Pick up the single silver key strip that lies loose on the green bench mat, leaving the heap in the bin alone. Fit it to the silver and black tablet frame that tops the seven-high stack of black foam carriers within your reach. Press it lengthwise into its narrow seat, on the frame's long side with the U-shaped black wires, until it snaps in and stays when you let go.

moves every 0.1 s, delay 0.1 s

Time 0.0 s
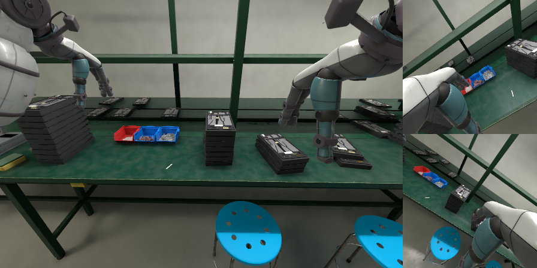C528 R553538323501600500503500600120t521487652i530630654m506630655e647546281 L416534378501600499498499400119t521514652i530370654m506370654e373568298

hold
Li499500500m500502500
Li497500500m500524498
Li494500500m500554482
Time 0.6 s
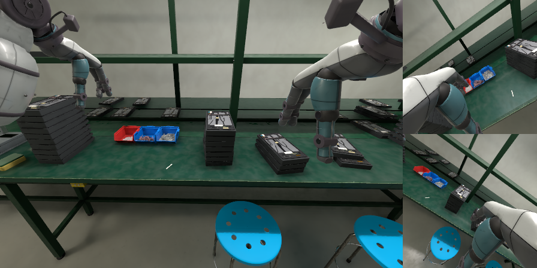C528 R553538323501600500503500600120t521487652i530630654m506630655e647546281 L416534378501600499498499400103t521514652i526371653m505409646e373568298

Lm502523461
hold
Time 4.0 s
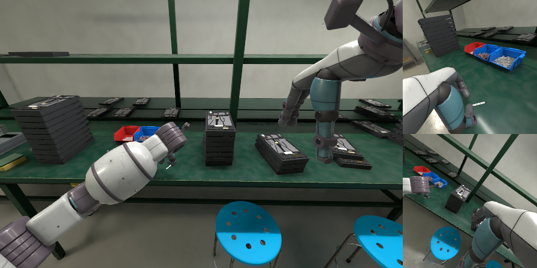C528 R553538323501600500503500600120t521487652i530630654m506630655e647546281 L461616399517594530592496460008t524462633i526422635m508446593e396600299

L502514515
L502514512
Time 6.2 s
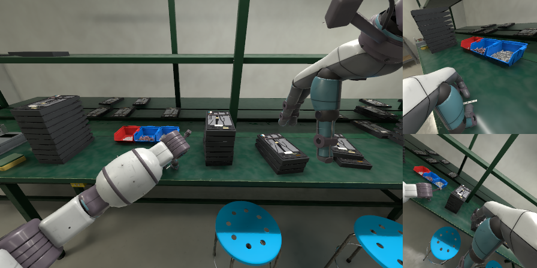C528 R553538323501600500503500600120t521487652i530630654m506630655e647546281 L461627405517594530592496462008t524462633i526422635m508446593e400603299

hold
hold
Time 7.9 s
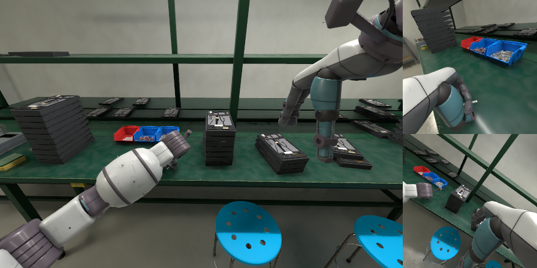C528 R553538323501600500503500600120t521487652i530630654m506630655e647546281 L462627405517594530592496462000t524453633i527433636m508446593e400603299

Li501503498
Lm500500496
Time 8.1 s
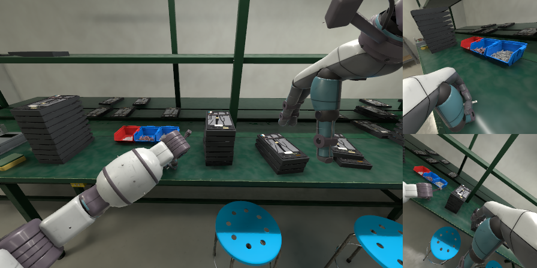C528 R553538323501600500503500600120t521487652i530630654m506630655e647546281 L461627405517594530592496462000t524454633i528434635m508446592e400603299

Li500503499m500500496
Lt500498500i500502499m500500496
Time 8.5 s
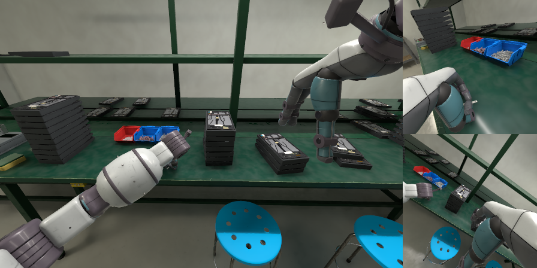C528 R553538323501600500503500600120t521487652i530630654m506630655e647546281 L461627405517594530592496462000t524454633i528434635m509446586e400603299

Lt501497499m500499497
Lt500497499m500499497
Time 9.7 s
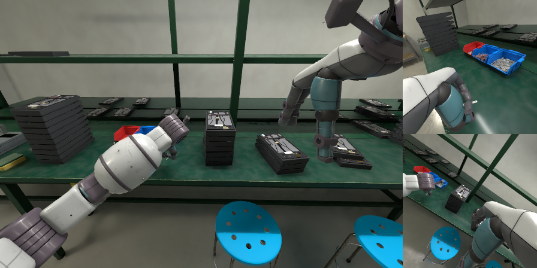C528 R553538323501600500503500600120t521487652i530630654m506630655e647546281 L462611406520594529593491466000t524454633i528434636m509445584e402597304

L510452513496492493500e509454525
L513454517497492493500e505443525
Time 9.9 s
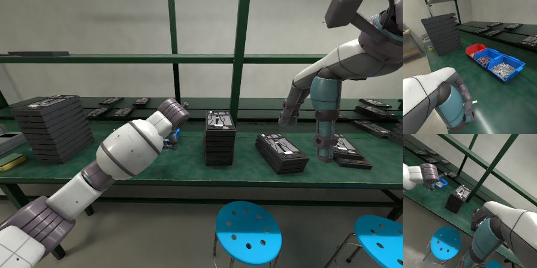C528 R553538323501600500503500600120t521487652i530630654m506630655e647546281 L463600408523593527595485472000t524454633i528434636m509445584e406591309

L514455520497492493500e511445523
L518458523497493492500t501497499e522455521
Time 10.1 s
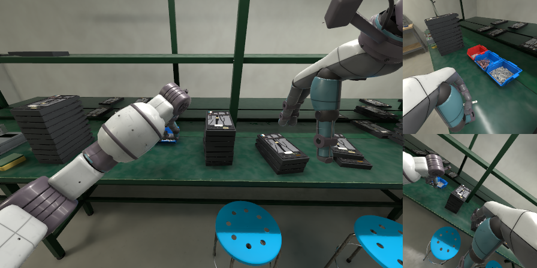C528 R553538323501600500503500600120t521487652i530630654m506630655e647546281 L466590411526593527595479478000t524454633i528434636m509445584e407579314

L521462526498493492500i501503499e528459519
L525468529498492493500i501503498m500500499e530453517
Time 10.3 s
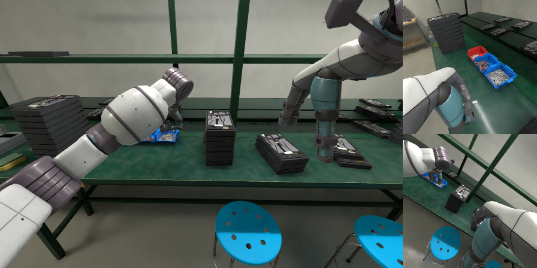C528 R553538323501600500503500600120t521487652i530630654m506630655e647546281 L470581416530592526595473484000t524454633i528434636m509445584e412569319

L528472531499492493500t501496498i501504498m500500498e533452515
L531478531499493492500e542462513
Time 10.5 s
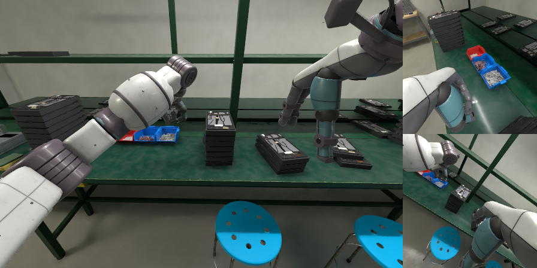C528 R553538323501600500503500600120t521487652i530630654m506630655e647546281 L476573422534590526594468490000t524454633i528434636m509445584e419558323

L535486531499493492500m500500498e547466510
L540496529500492492500e550472507
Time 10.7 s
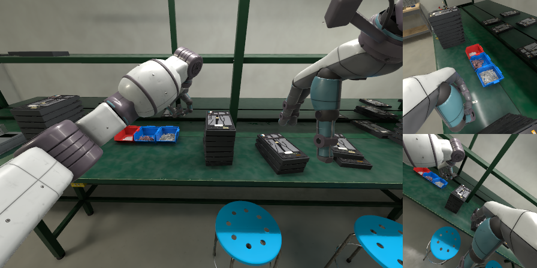C528 R553538323501600500503500600120t521487652i530630654m506630655e647546281 L483568429538589527592462496000t524454633i528434636m509445583e428549326

L540504525501492493500e550482504
L537510517501493494500
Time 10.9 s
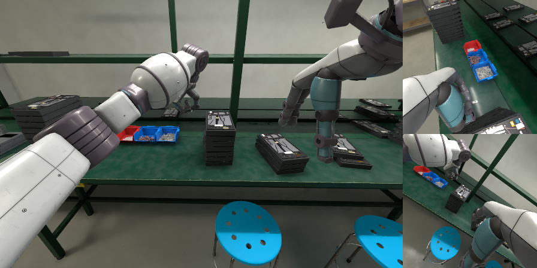C528 R553538323501600500503500600120t521487652i530630654m506630655e647546281 L492567436542587528590456502000t524454633i528434636m509445582e439542327

L531513509501495495500
L522512504501497497500
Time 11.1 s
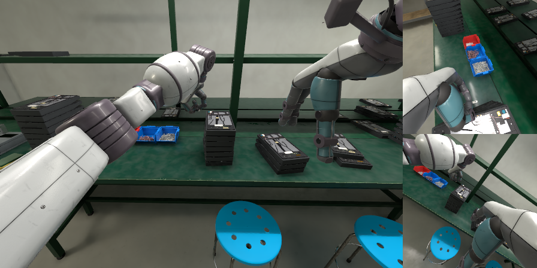C528 R553538323501600500503500600120t521487652i530630654m506630655e646546281 L500568440544585530587452507000t524454633i528434636m509445582e449540328

L514510501
Lt500497499i500503499
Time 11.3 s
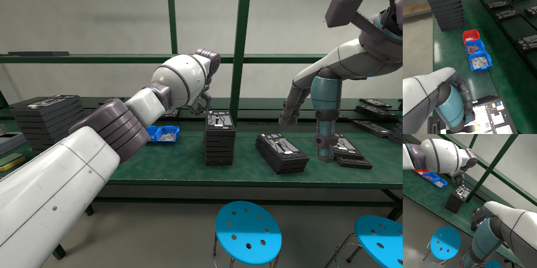C528 R553537323501600500503500600120t521487652i530630654m506630655e646546281 L505571441546583531586450509000t524454633i528434636m509445582e455540328

L502502500501500500500i500502499m500500501
Lm500500502
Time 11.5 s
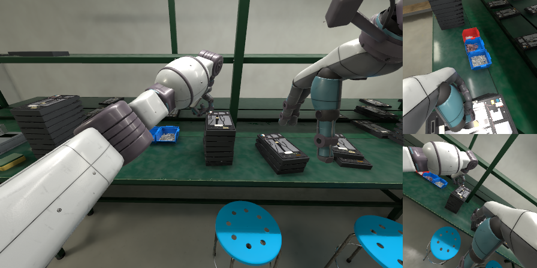C528 R553537323501600500503500600120t521487652i530630654m506630655e647546281 L507572441545583532586450509000t524454633i528434636m509445582e456541327

Lm500500503
hold
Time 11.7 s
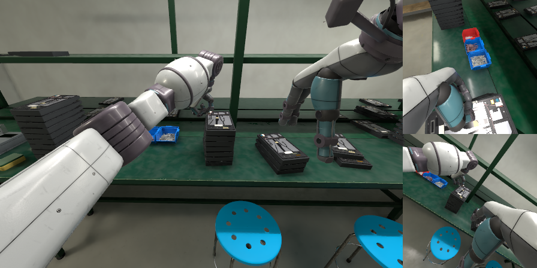C528 R553537323501600500503500600120t521487652i530630654m506630655e647546281 L507572441546583532586450509000t524454633i528434636m509445582e456541328

hold
L500504501
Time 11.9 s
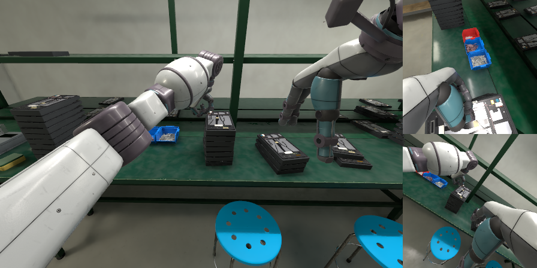C528 R553537323501600500503500600120t521487652i530630654m506630655e647546281 L507572441546583532586450509000t524454633i528434636m509445584e455541328

L499508501
L499510501
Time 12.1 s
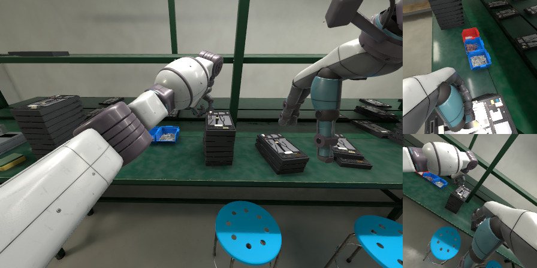C528 R553537323501600500503500600120t521487652i530630654m506630655e647546281 L507573441546583532586450509000t524454633i528434636m509445584e455541328

L499510502
L500507501
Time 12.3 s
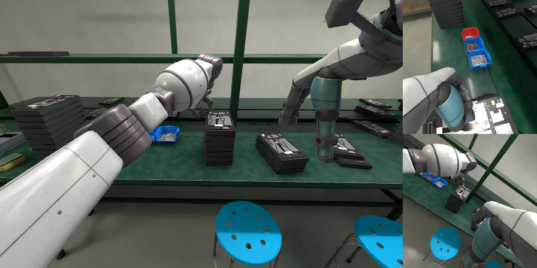C528 R553538323501600500503500600120t521487652i530630654m506630655e647546281 L507575441545583532586450509000t524454633i528434636m509445584e455543328

hold
hold
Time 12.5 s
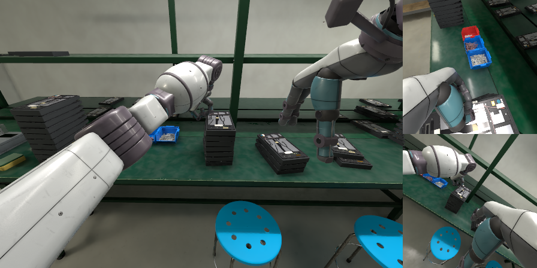C528 R553538323501600500503500600120t521487652i530630654m506630655e647546281 L507577441546583532586450509000t524454633i528434636m509445584e455544327

hold
L501501501
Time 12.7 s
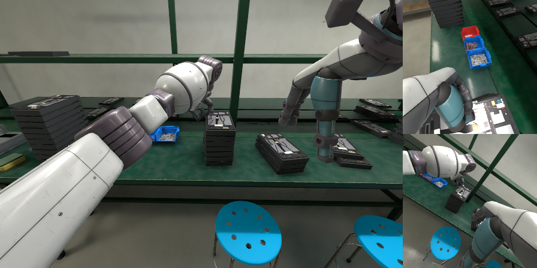C528 R553537323501600500503500600120t521487652i530630654m506630655e647546281 L507577441546583532586450509000t524454633i528434636m509445584e455544328

L501502501
L501502500
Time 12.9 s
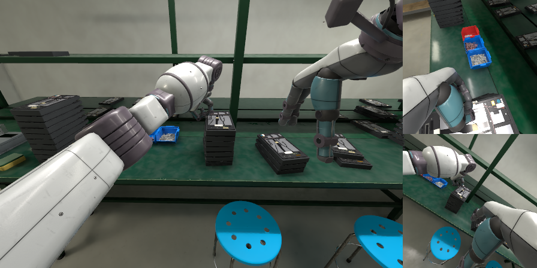C528 R553537323501600500503500600120t521487652i530630654m506630655e647546281 L507577442546583532586449509000t524454633i528434636m509445584e455544328

L500502500
L500502500
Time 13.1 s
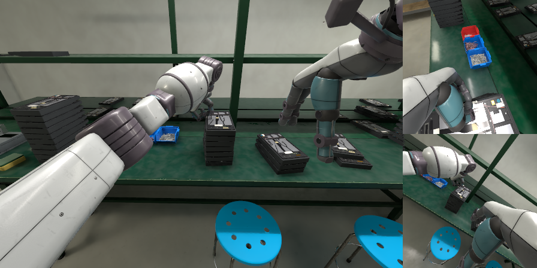C528 R553538323501600500503500600120t521487652i530630654m506630655e647546281 L507577442546583532586450509000t524454633i528434636m509445584e455544327

L500502500
L500502500
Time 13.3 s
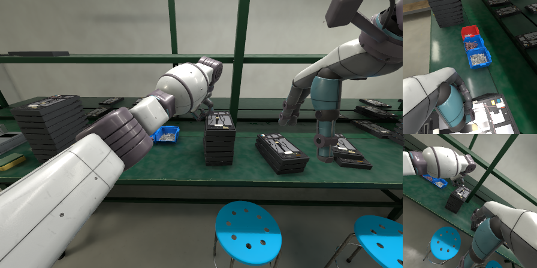C528 R553537323501600500503500600120t521487652i530630654m506630655e647546281 L507578442546583532586450509000t524454633i528434636m509445584e456544328

L500502500
L500502500
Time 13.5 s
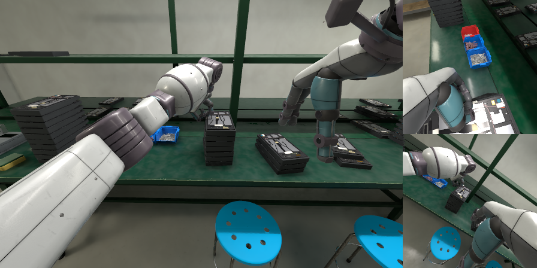C528 R553538323501600500503500600120t521487652i530630654m506630655e647546281 L507578442546583532586450509000t524454633i528434636m509445584e455544328

L500502500
L500500500
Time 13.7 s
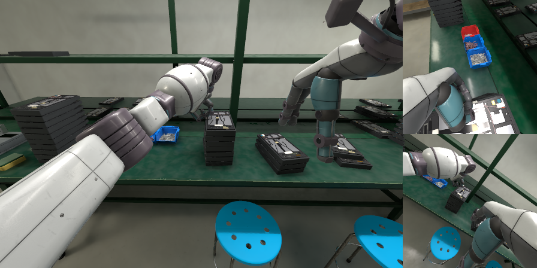C528 R553537323501600500503500600120t521487652i530630654m506630655e647546281 L507578442546583532586450509000t524454633i528434636m509445584e455545328

hold
hold
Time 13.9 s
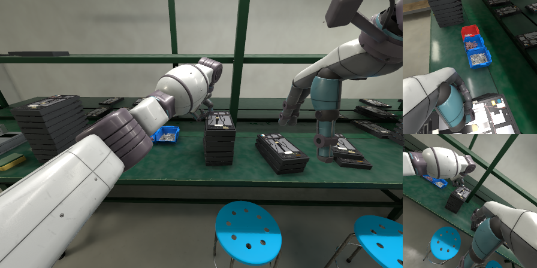C528 R553538323501600500503500600120t521487652i530630654m506630655e647546281 L507578442546583532586450509000t524454633i528434636m509445584e455545328

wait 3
Lt501498499m500500501
Lt500499499i500501499
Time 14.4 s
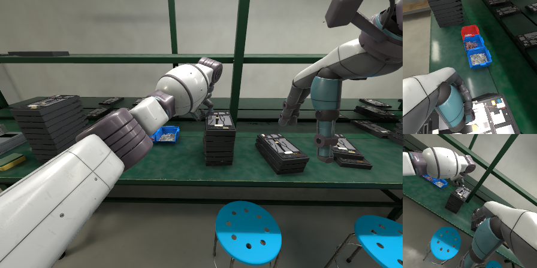C528 R553538323501600500503500600120t521487652i530630654m506630655e647546281 L507578442546583532586450509000t524454633i528434636m509445584e455545328

Lt500501500i500499500m500500499
Lm500500499
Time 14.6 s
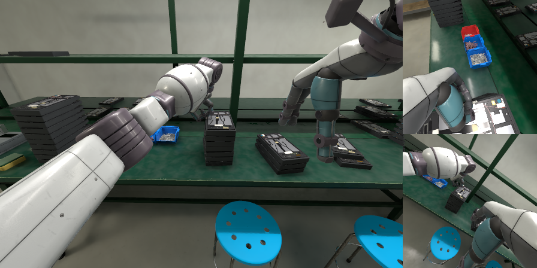C528 R553538323501600500503500600120t521487652i530630654m506630655e647546281 L507578442546583532586450509000t524454633i528434636m509445585e455545328

Lt500501500
Lt500502500i500498500m500500501
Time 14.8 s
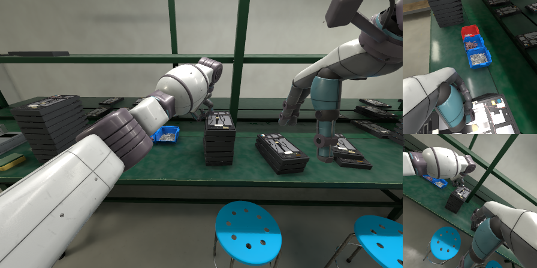C528 R553538323501600500503500600120t521487652i530630654m506630655e647546281 L507578442546583532586450509000t524454633i528433636m509445584e455545328

Lt500503500i499497500
Lt500506500i499492500m500500502
Lt500509500i499490500m500501504
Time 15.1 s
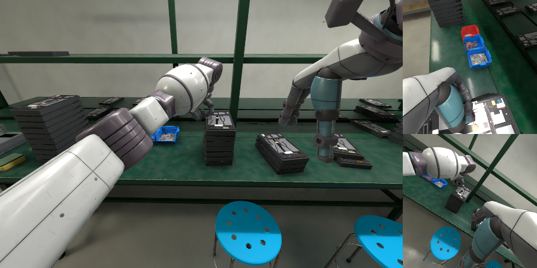C528 R553537323501600500503500600120t521487652i530630654m506630655e647546281 L507578442546583532586450509000t524455633i528433636m509445585e455545328

Lt500511500i499488499m500502505
Lt500511500i498489499m500500506
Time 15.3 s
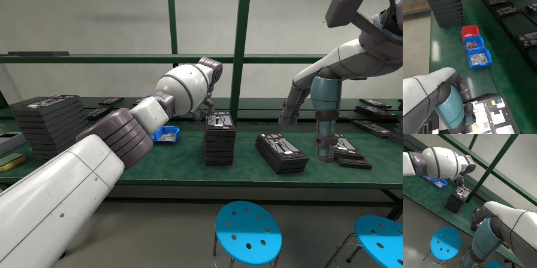C528 R553538323501600500503500600120t521487652i530630654m506630655e647546281 L507578442546583532586450509003t524460633i527426636m509445586e455545328

Lt500511500i498489499
Lt500511503i499489500
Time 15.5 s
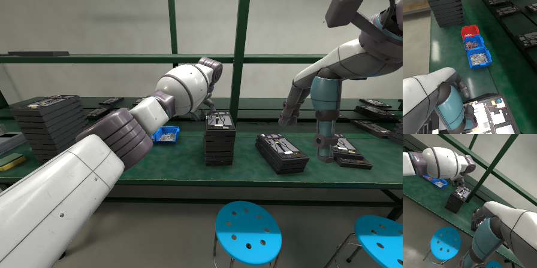C528 R553538323501600500503500600120t521487652i530630654m506630655e647546281 L507578442546583532586450509014t524467633i526419635m509447590e455545328

Lt498511509i498489505m500500501
Lt496511514i497489510
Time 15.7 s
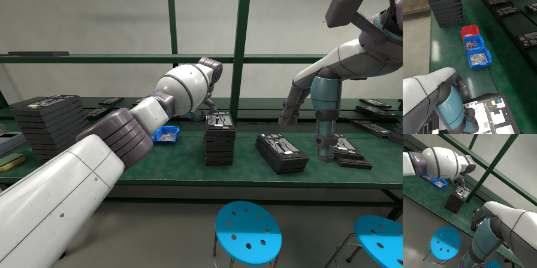C528 R553538323501600500503500600120t521487652i530630654m506630655e647546281 L507578442546583532586450509024t524473634i525412635m509445592e455545328

Lt498510515i497491514
Lt502511511i498490514
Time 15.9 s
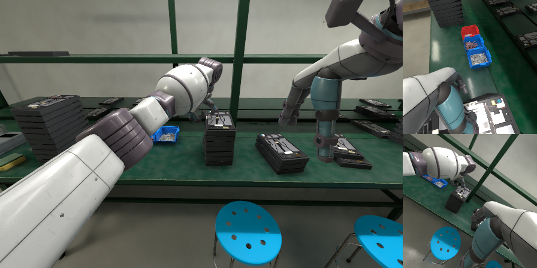C528 R553538323501600500503500600120t521487652i530630654m506630655e647546281 L507578442546583532586450509035t522480642i523405640m509446593e455545328

Lt502510506
Lt501506503i500494505
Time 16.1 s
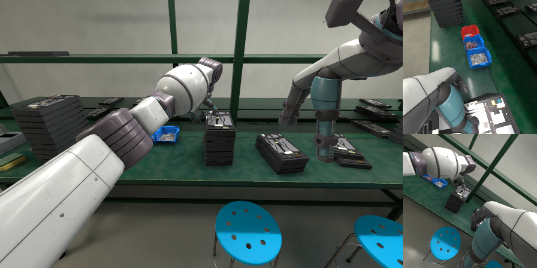C528 R553538323501600500503500600120t521487652i530630654m506630655e647546281 L507578442546583532586450509045t522487651i521398650m509446593e455545328

Lt499502501
hold
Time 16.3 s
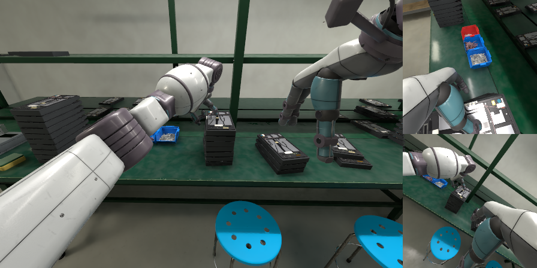C528 R553538323501600500503500600120t521487652i530630654m506630655e647546281 L507578442546583532586450509053t523493653i521394654m509446593e455545328

Li500499500
Lt499500500
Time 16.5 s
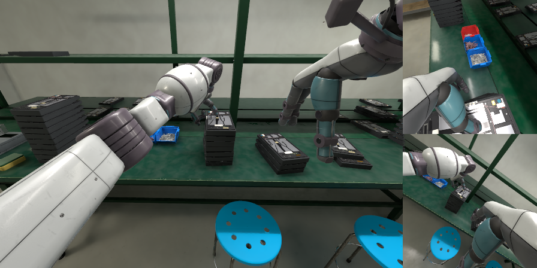C528 R553538323501600500503500600120t521487652i530630654m506630655e647546281 L507578442546583532586450509053t522492653i521392655m509446593e455545328

L500498500500500502500
L502495500500500505500
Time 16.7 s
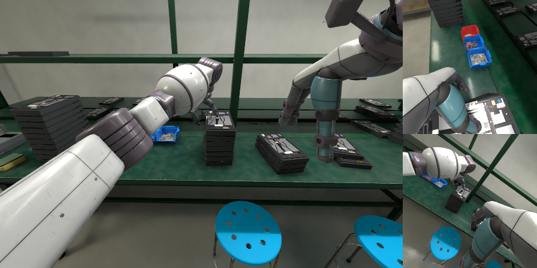C528 R553538323501600500503500600120t521487652i530630654m506630655e647546281 L507578442546583532586450509053t522492653i521392655m509446593e455545328

L504491500500499508500
L507489501501499509500
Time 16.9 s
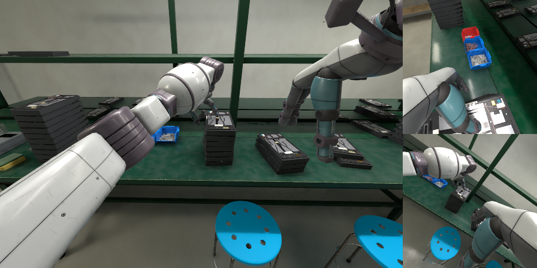C528 R553537323501600500503500600120t521487652i530630654m506630655e647546281 L507578442543585532588452509053t521493653i521392655m509446593e458543327

L509490501501499509500e528480497
L510493501500499510500e535477493
